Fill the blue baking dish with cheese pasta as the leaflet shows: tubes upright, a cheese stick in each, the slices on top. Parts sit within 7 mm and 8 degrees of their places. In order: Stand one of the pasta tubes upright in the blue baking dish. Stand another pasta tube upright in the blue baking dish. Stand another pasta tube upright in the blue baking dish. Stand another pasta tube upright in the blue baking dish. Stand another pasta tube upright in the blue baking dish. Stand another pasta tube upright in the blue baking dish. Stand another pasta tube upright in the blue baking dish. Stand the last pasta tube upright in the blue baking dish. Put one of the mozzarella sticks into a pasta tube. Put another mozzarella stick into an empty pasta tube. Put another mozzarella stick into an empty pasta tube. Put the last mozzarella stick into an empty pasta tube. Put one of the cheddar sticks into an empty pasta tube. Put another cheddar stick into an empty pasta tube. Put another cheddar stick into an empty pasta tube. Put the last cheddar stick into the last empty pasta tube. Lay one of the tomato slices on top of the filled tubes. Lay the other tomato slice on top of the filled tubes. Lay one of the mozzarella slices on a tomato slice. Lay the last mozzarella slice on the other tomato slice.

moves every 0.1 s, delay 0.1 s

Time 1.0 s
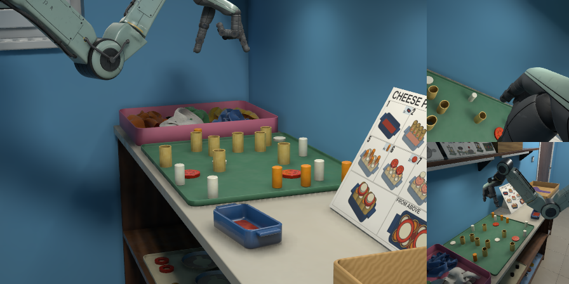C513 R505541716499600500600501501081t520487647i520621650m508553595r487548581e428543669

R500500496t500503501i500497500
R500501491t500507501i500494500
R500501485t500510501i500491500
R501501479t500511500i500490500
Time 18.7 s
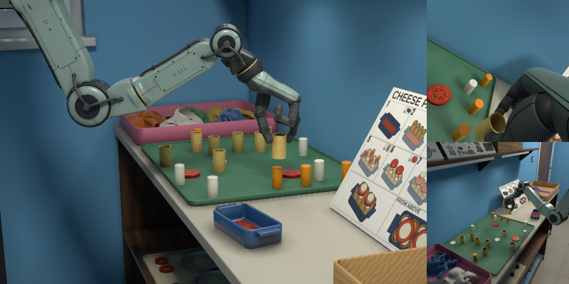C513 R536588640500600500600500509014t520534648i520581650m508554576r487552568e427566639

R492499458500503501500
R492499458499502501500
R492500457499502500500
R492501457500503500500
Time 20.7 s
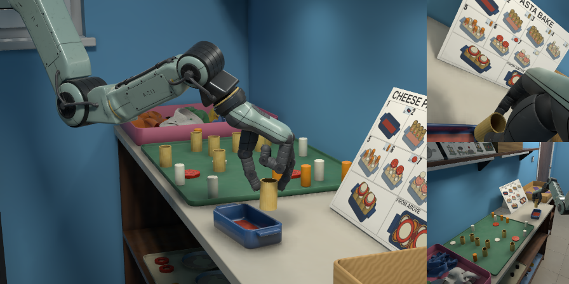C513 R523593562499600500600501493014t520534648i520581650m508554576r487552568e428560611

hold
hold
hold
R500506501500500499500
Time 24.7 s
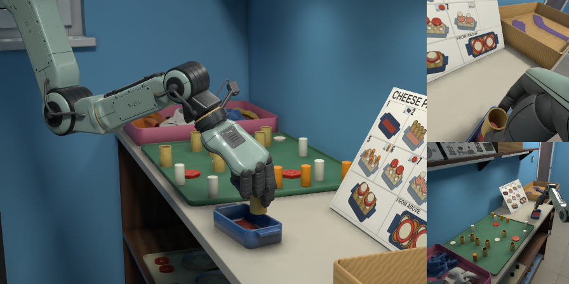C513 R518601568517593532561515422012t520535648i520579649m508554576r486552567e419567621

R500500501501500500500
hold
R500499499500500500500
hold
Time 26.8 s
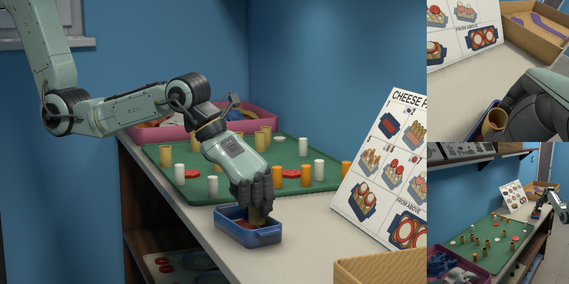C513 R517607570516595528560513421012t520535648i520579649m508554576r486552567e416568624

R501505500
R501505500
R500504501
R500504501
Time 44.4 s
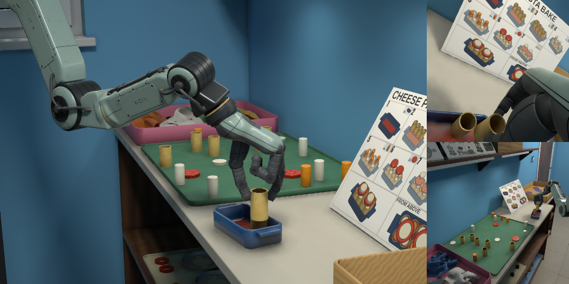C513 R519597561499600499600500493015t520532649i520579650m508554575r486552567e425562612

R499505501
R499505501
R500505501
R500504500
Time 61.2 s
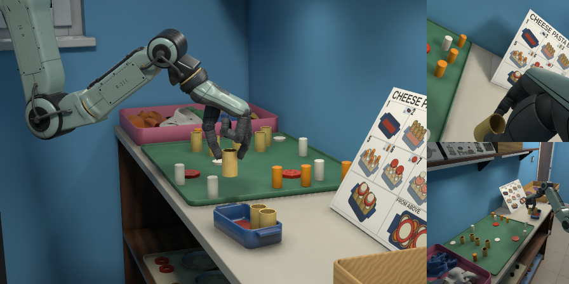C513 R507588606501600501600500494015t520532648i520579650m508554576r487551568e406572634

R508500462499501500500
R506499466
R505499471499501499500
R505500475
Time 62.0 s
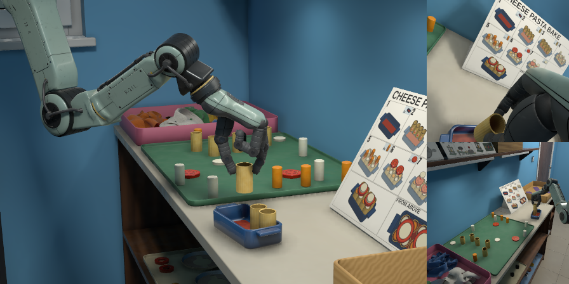C513 R513589580501600500600499493015t520532648i520579650m508554576r487551568e417567622

R500504500
hold
hold
R500501500
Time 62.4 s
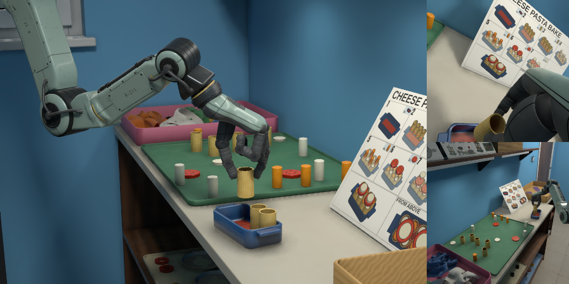C513 R513591579501600500600499493015t520532648i520579650m508554576r487551568e417568623

R500502500
R500504500
R499505500
R499506500
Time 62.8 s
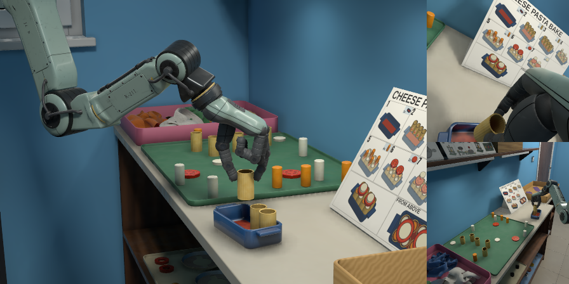C513 R513592579501600500600499493015t520532648i520579650m508554576r487551568e417568623

R500505499
R500505500
R500505500
R500505500
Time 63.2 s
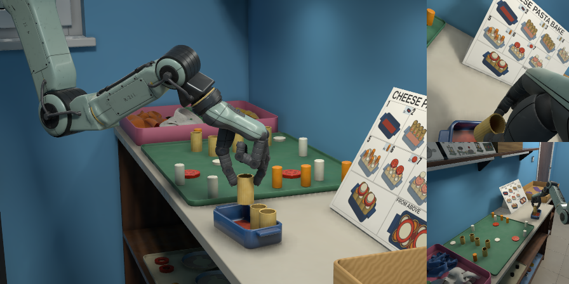C513 R513595579501600500600499493015t520532648i520579650m508554576r487551568e416568623

R500505500
R500506500
R500505500
R500505500
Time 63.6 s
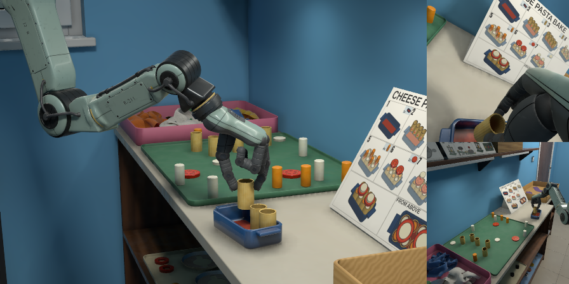C513 R513597579501600500600499493015t520532648i520579650m508554576r487551568e415568624

R500505500
R500505501
R500505501
R500505500
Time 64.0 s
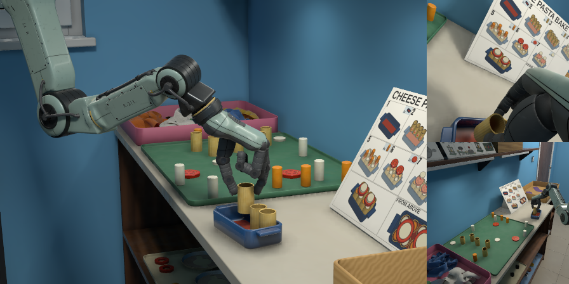C513 R513600579501600500600499493015t520532648i520579650m508554576r487551568e415568624

R501505499
R501505499
R501504500
R501504500
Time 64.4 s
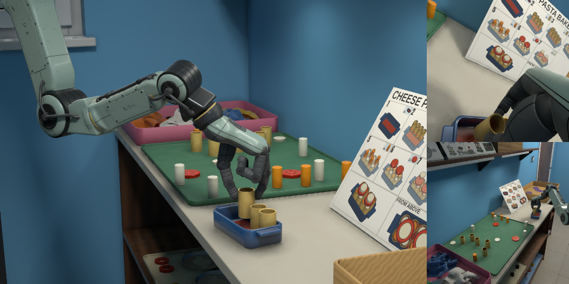C513 R514602579501600500600499493015t520532648i520579650m508554576r487551568e414569624

R501504500
R501504499
R501504499
R502504500
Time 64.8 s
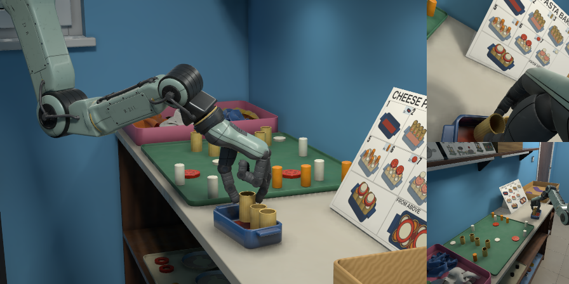C513 R514604579501600500600499493015t520532648i520579650m508554576r487551568e415569624

R502505500
R501505500
R501504500
R501504500
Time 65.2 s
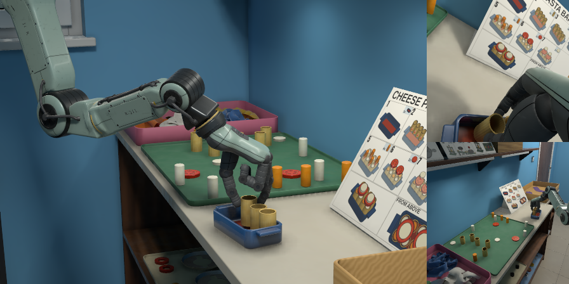C513 R515606579501600500600499493015t520532648i520579650m508554576r487551568e415568624

R501503500
hold
hold
R500501500
hold
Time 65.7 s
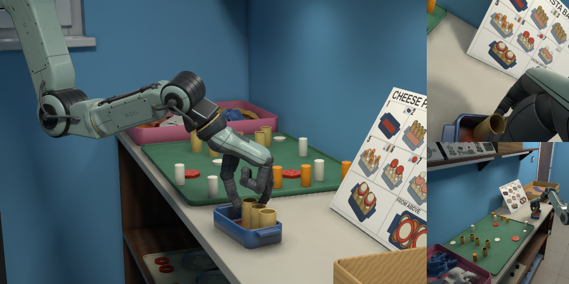C513 R515607579501600500600499493015t520532648i520579650m508554576r487551568e415568624

R500501500
hold
hold
R500501500
hold
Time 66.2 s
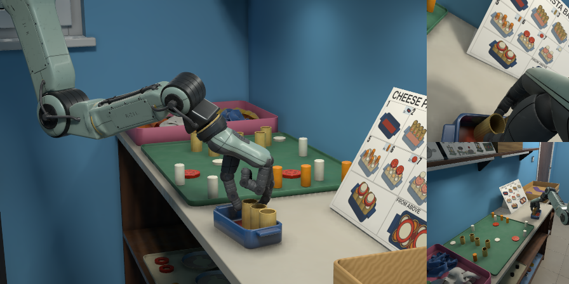C513 R515608579501600500600499493015t520532648i520579650m508554576r487551568e415568624

R499501500
R500500500
hold
hold
hold
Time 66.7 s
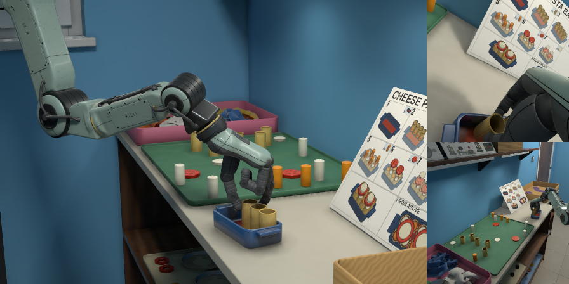C513 R515608578501600500600499493015t520532648i520579650m508554576r487551568e415568624

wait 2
Rt500506499i501493498r500501500
R499500500t500501500i500498500r500501500
Rt500499500i500501500r500499500
Rr500499500
Rt500499500i500501500
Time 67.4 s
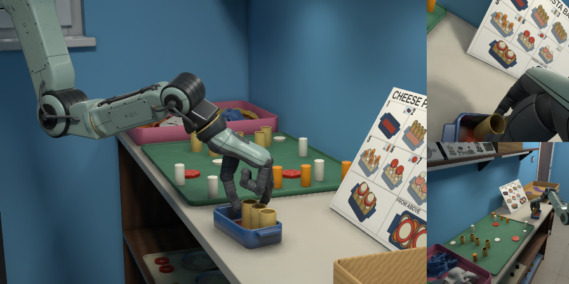C513 R515608578501600500600499493017t520531649i520581650m508554576r487551568e415569624

Rt500499500
Rt500496500i499503500
Rt500493500i499509499m500499505r500499504
Ri500507499m500498508r500499506
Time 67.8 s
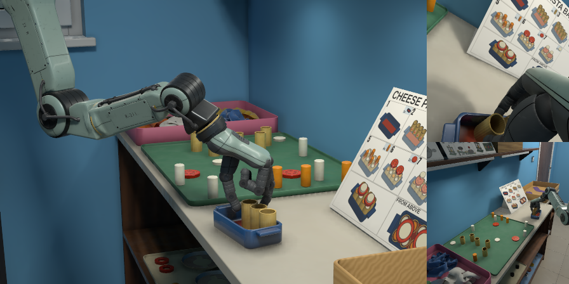C513 R515608578501600500600499493021t520528649i520583650m508554576r487550568e415569624

Rt500497500i500504500m500498509r500498509
Rm500500507r500499507
Rm500501505r500500505
Rr500500503
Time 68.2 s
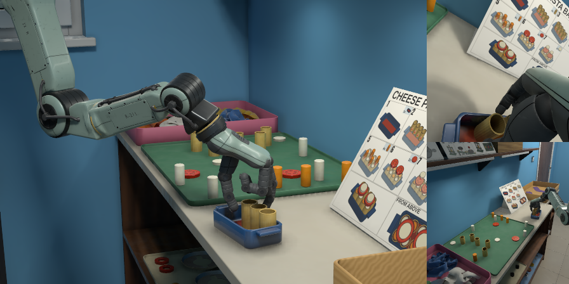C513 R515608578501600500600499493027t520524648i520589650m508552587r487548577e415569624

Rm500501502
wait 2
R500494500
R500488501
R501482501
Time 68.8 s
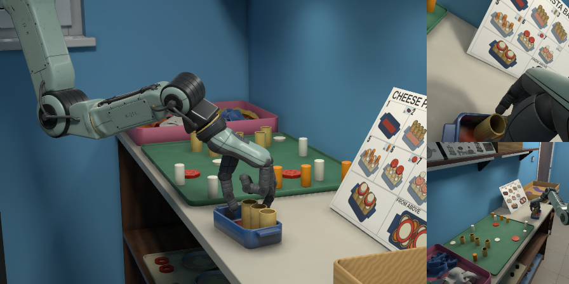C513 R515607578501600500600499493028t520524648i520589650m508553589r487548579e415568624

R501478502
R500479510501499500500
R498484520501498500500
R496490531500497501500
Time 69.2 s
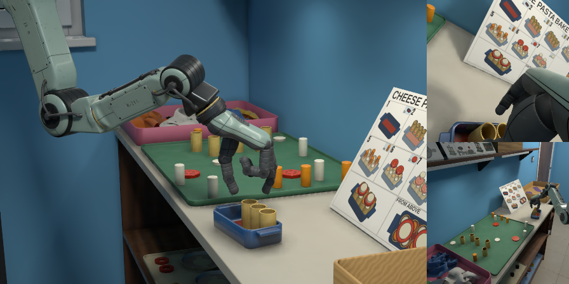C513 R515598580502600500600498493028t520524648i520589650m508553589r487548580e416568624

R495496538500497501500
R496499542500496500500
R496501543500496500500
R496501542501496500500
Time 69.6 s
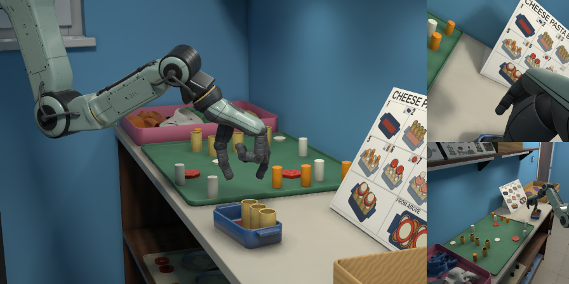C513 R513595596501600500600499498028t520524649i520589650m508553589r487548580e411570630

R497500541501496500500
R496500542500496500500
R495500543501496501500
R496499543501496501500
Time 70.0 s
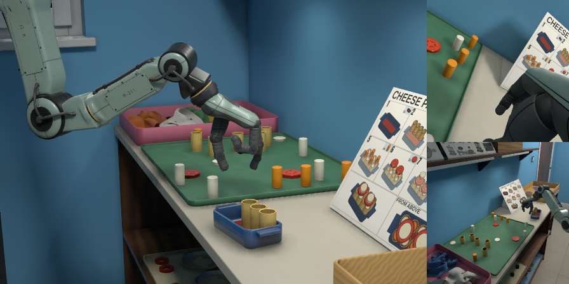C513 R511596615501600499600499504028t520524649i520589650m508553589r487548580e405572637

R497499542501496500500
R496500542501496500500
R496500543501496500500
R496499543500496500500
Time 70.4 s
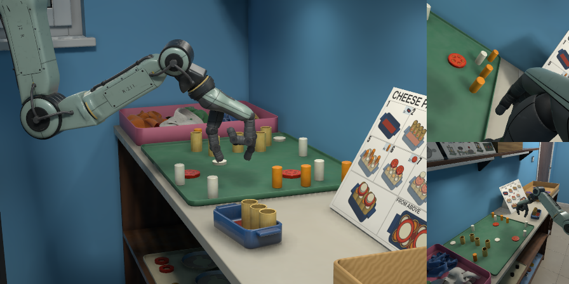C513 R508595634500600500599500510028t520524649i520589650m508553589r487548580e400573640

R496500543500496500500
R497500543501496500500
R497499544501496500500
R497499543501496500500
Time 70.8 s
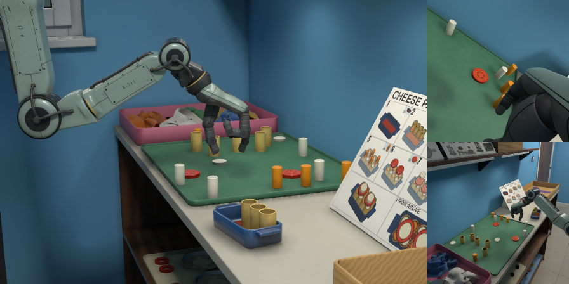C513 R506595654500600499599500516028t520524649i520589650m508553589r487548580e398573642

R497500542501496500500
R498500542501496500500
R498500542501496500500
R496500543501496501500
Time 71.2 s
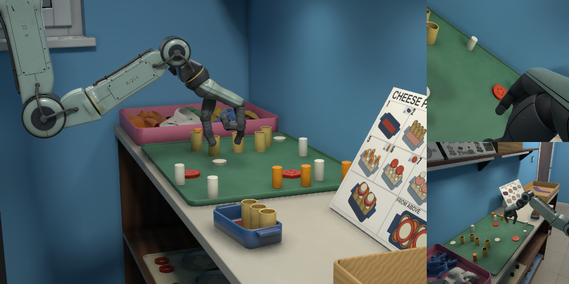C513 R505595673501600499598500522028t520524649i520589650m508553589r487548580e399573644

R495500543501496501500
R495500543501496500500
R495500543501496500500
R496500542500496500500
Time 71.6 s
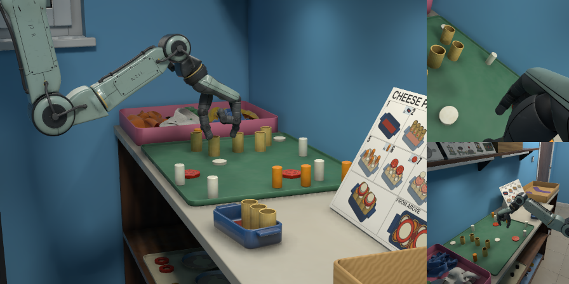C513 R502595692500600500596500527028t520524649i520589650m508553589r487548580e402572647

R497499542500496500500
R497500542501496500500
R497500542501497500500
R497500538501497500500
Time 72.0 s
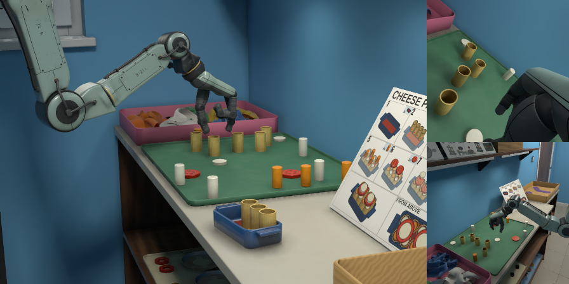C513 R500595711500600499594500533028t520524649i520589650m508553589r487548580e407571653

R497499534501496500500
R497500529
R497502525500498500500
R498504518501498500500
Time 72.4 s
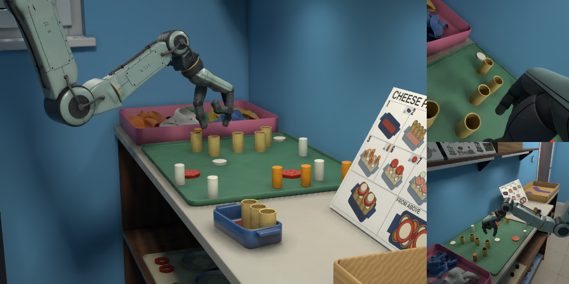C513 R498595727500600500593501537028t520524649i520589650m508553589r487548580e411569660

R498507511
R499508505
R499507501
R499505499
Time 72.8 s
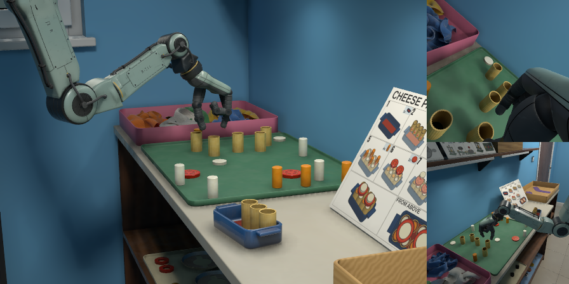C513 R497598733499600500592500539028t520524649i520589650m508553589r487548580e411569662

hold
R500500500
hold
hold
R500505500
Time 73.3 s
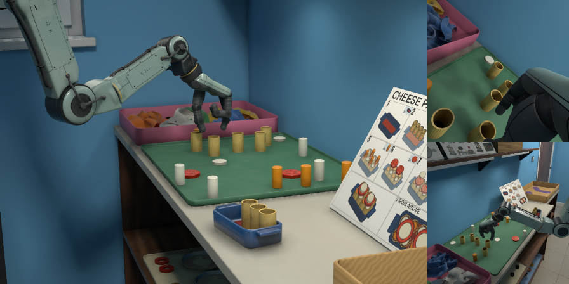C513 R497599733500600500592500539028t520524649i520589650m508553589r487548580e411569661

R500509499
R500511499
R501511500
R500511500
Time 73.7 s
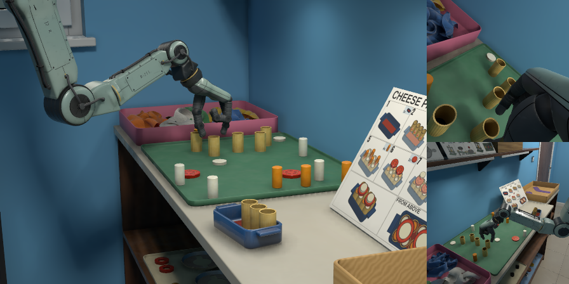C513 R497603733499600500592500539028t520524649i520589650m508553589r487548580e410569660

R500510499
R500508500
R500506500
hold
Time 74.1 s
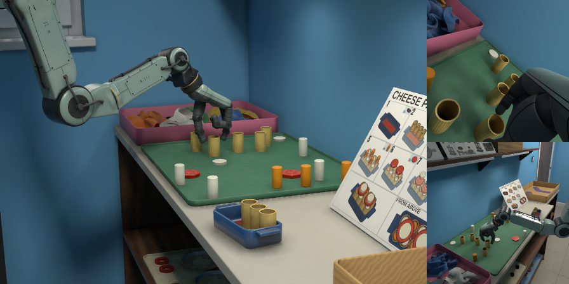C513 R497607732499600500592500539028t520524649i520589650m508553589r487548580e409570660

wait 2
Rt500503500i500496500
Rt500505500i500495500
Ri500495500
Rt500504500i501494500
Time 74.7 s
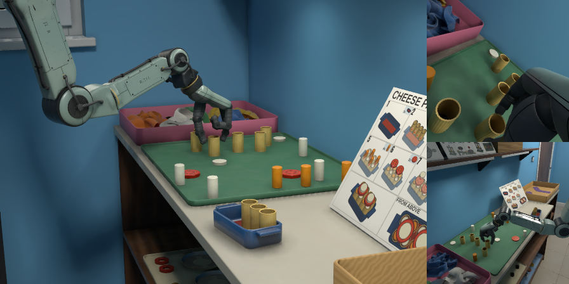C513 R497608732500600500592500539024t520526648i520586650m508553589r487548580e409570659

Rt500503500i501494500
Rt500503500i501494500
Rt500504500i500497500
Rt500502499i500496499
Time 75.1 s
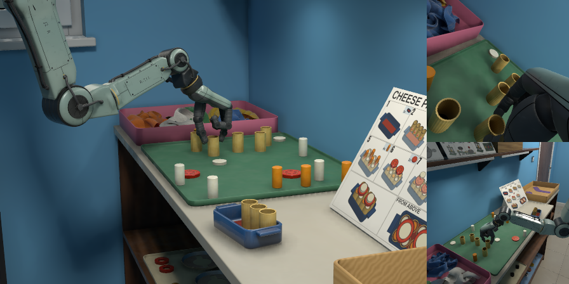C513 R497608732500600500592500539018t520530649i521580650m508553589r487548580e409570659

Rt500506499i500493498m500500497r500501497
Rt500509498i501489497m500500496r500500496
Ri501491498
Rt501511498i502490498m500500496r500500497
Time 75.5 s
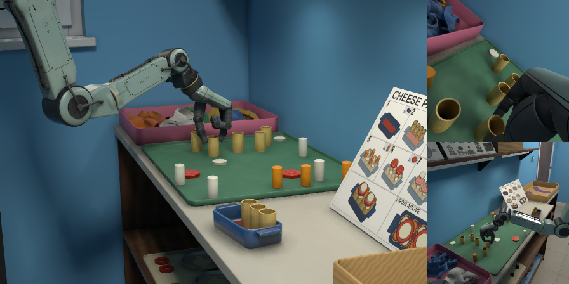C513 R497608732500600500592500539016t520530649i520579650m508553587r487549577e409570659

Rm500500496r500500497
Rm500500496r500500497
Rm500500496r500501497
R500497500m500500496r500501497
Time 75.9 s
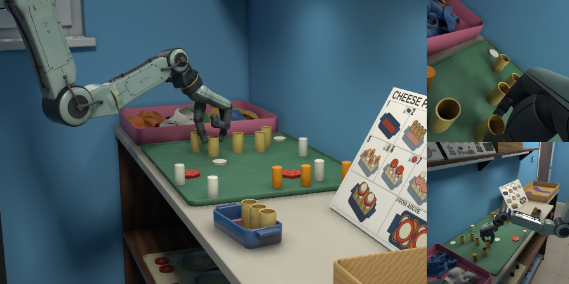C513 R497608732500600500592500539016t520531649i521579650m508553582r487548573e409570659

R500491500
R500484500m500500497r500501497
R500479500
R500474499
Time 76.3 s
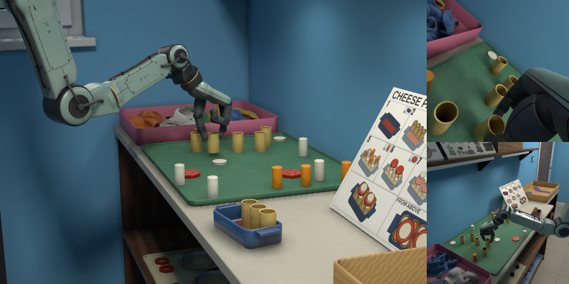C513 R497604732500600500592500539016t520531649i521579650m508553578r487550570e410570660

R500469497m500501499r499502499
R500471490
R501479480499502501500
R501488471499503501500
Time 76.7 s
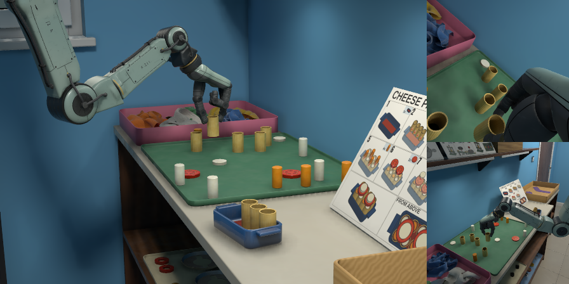C513 R497591730500600501592500539016t520531649i521579650m508554576r486552568e412569661

R501495463500503501500
R501499458500504500500
R501499457500504500500
R502499457499504500500
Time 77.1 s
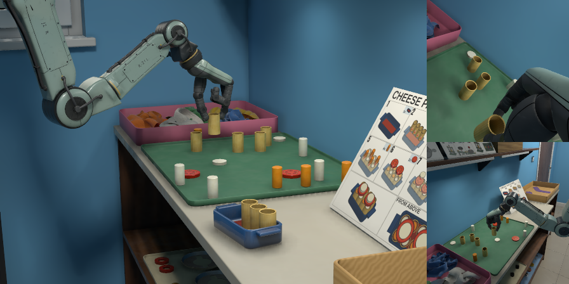C513 R498588715499600501594500534016t520531649i521579650m508554576r486552568e409571655

R503499457499504501500
R503500458499504501500
R503500458499504500500
R503500458499504500500
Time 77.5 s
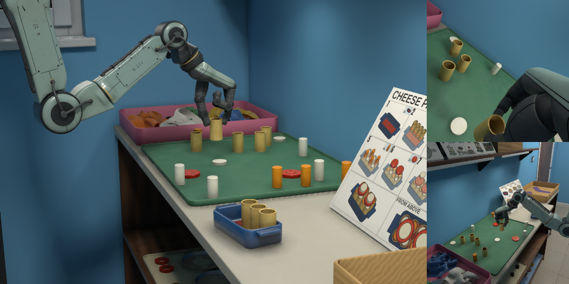C513 R500588695499600501596501528016t520531649i521579650m508554576r486552568e404572649

R502500458500504500500
R502500458500504500500
R502502457499504500500
R503501457499504500500
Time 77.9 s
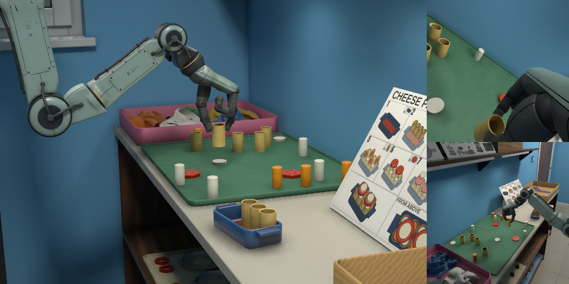C513 R501588676499600501597501522016t520531649i521579650m508554576r486552568e400573645

R504500458499504500500
R503500459499504501500
R503500458499504501500
R503500457499505500500
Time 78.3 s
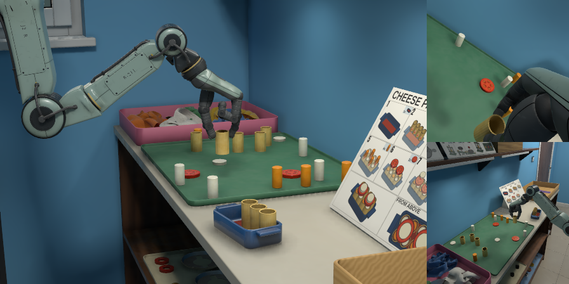C513 R503588657498600501599501516016t520531649i521579650m508554576r486552568e400573643

R503500457499504500500
R502500456499504500500
R502499457500504500500
R502499459500504500500
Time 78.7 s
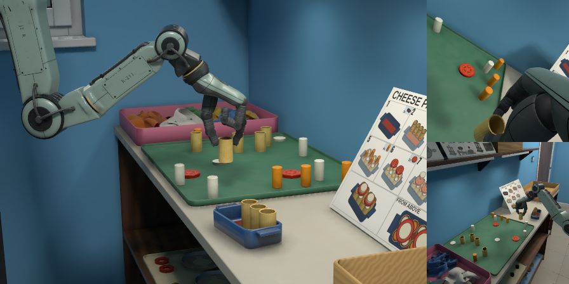C513 R505588638498600501599502510016t520531649i521579650m508554576r486552568e401572640

R502501459499504501500
R502501458499504501500
R501500457499504500500
R501500457499505500500
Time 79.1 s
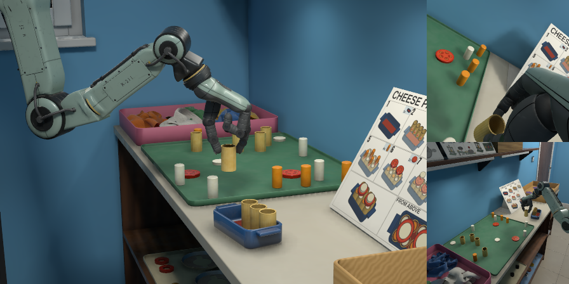C513 R506588619498600502600502504016t520531649i521579650m508554576r486552568e406572636

R503499457499505500500
R503499459499504500500
R503500462499503500500
R502500467499503500500
